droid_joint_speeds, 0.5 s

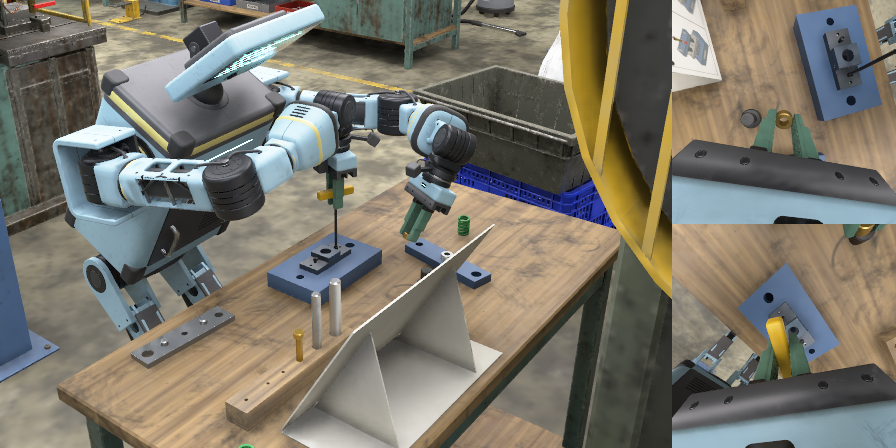R joints 127 2 -78 94 -81 101 -149, 412 67 169, 0 0 -100, 88 -47 0, 15. L joints 120 27 -83 70 115 -90 -76, 575 109 120, -24 -41 -88, -87 50 0, 22. Torso joints 379. Base. Camera 1330 -1248 940, -51 73 -46, 82 57 -1

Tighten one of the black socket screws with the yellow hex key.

[-0.03, 0.00, 0.00, 0.01, -0.03, 0.00, -0.34, 1.00, 0.00, 0.00, 0.00, 0.00, 0.00, 0.00, 0.00, 1.00, 0.000, 0.000, 0.000, 0.000]
